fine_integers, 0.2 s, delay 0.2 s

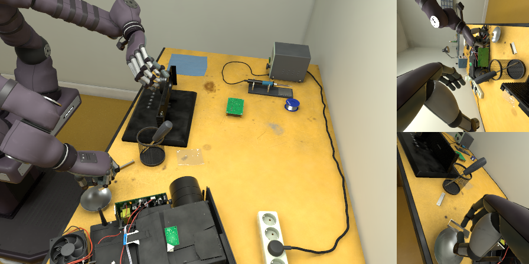R 498 -255 835, 1 1 -100, 81 59 1, 2, tips 17 28 122, 17 54 123, 7 38 66, -9 37 58, -23 36 52. L 595 25 1006, 75 -21 -62, 13 98 -17, 79, tips 15 5 140, 21 -89 141, 4 -89 141, -12 -90 136, -28 -92 121. Camera 823 -684 1493, -11 72 -69, 98 17 3
49814,-25453,83506,14208,27965,135,244,1653,2820,12164,1660,5372,12341,673,3757,6597,-902,3669,5751,-2332,3554,5153,59504,2543,100649,516,22566,-2640,7921,1516,532,13977,2105,-8880,14110,365,-8898,14074,-1227,-8972,13631,-2778,-9235,12095

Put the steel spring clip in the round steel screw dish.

49279,-27969,83330,14223,28037,64,42,1633,3284,12021,1781,4754,11982,675,3765,6600,-901,3678,5754,-2335,3557,5147,59527,2527,100638,523,22545,-2641,7985,1519,530,13974,2101,-8876,14110,370,-8896,14078,-1223,-8957,13632,-2774,-9214,12093
